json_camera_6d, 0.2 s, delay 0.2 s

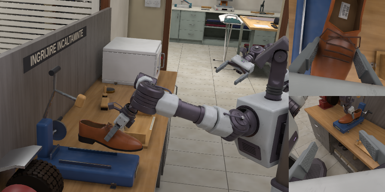R 400 -98 1851, -75 50 -44, -66 -54 52, 104. L -152 175 1702, -58 72 39, 26 -30 92, 74. Camera 888, 6 -94 -32
{"right": {"position": [0.400, -0.098, 1.851], "rotation": [-0.025, -0.675, -0.737, -0.664, -0.540, 0.517], "gripper": 0.104}, "left": {"position": [-0.152, 0.175, 1.702], "rotation": [-0.775, -0.632, 0.016, 0.261, -0.295, 0.919], "gripper": 0.074}}

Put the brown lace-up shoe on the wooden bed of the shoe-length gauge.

{"right": {"position": [0.401, -0.098, 1.851], "rotation": [-0.023, -0.675, -0.738, -0.664, -0.541, 0.516], "gripper": 0.104}, "left": {"position": [-0.117, 0.144, 1.787], "rotation": [-0.668, -0.705, 0.238, 0.542, -0.242, 0.805], "gripper": 0.065}}
